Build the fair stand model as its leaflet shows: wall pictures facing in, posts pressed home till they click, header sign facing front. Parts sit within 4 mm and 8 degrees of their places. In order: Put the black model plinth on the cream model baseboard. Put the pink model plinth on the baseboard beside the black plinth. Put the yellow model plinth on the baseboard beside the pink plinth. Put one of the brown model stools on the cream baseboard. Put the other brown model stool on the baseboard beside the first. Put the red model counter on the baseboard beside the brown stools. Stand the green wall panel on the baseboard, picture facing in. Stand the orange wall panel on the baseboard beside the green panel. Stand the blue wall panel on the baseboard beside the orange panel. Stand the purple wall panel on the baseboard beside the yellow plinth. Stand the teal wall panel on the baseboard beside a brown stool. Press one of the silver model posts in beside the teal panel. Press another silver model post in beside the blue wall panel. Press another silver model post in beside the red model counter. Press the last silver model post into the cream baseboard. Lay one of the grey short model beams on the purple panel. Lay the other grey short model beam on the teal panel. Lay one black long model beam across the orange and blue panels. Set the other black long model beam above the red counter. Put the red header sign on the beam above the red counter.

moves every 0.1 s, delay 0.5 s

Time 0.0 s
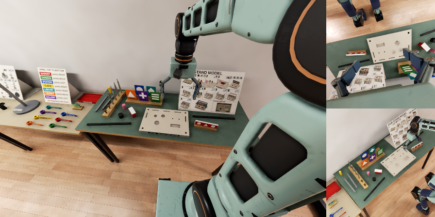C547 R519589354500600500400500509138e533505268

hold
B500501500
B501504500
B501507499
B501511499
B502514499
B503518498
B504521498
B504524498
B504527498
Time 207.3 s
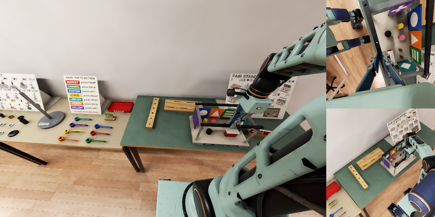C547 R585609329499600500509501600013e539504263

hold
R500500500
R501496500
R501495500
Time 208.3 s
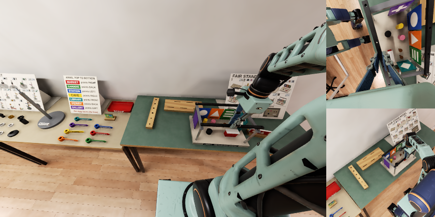C547 R585609329499600500509500600013e539504262

hold
hold
R500505501
R501509502
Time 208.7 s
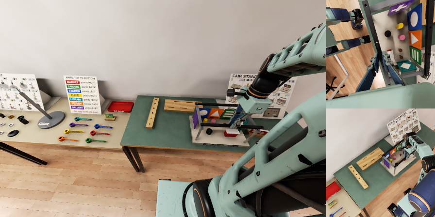C547 R585610329499600499509501600013e539504264

R501508502
R500503501501500499516
hold
hold
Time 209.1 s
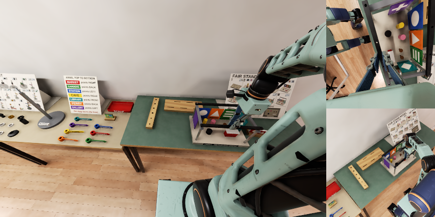C547 R585611329499600499509501600013e539504264

hold
R500500500
hold
hold
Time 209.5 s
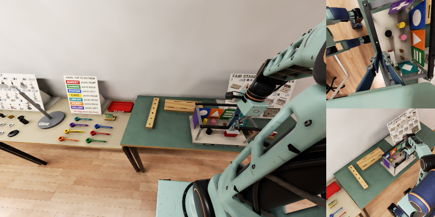C547 R585614329499600500509500600017e539504266

R500491500
R502483500500500500503
R510480502500500501503
R519483505500501501500
R532487509499502500496
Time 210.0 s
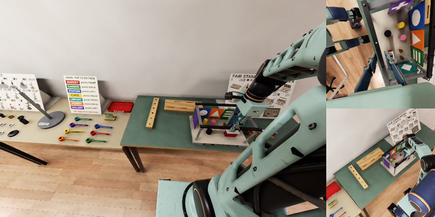C547 R585614329500600500509500600029e539504265

R543492511499502500500
R553498513500503500500
R559503514500504499500
R558512514500504499500e521521555
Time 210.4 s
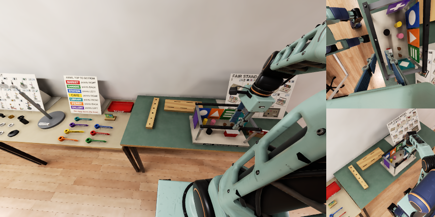C547 R588607330499600500509500600032e540504264

R554520513501504499500e526525549
R553527510501504499500
R553532508501504499500
R549537506501503499500
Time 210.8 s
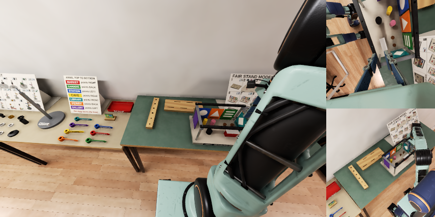C547 R608604335499600499513501599028e542507279

R544538504501503499500
R536535503501503499500
R528531502
R516524502501501498500
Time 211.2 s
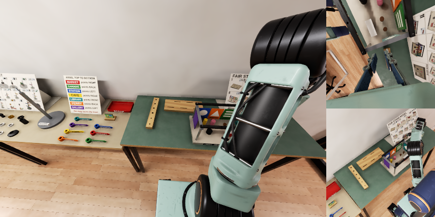C547 R632613339498600499519501598028e554518301

R508517501
R503509501
hold
hold
